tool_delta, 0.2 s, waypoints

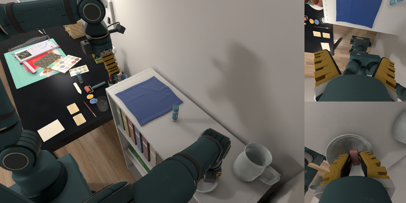R 171 643 250, 8 100 -1, 99 -8 -12, 16. L -169 397 533, 0 100 0, 60 0 -80, 87. Camera 689, -1 74 67, 100 2 0

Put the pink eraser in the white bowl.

R501498519493500500496 L500500500500500500501
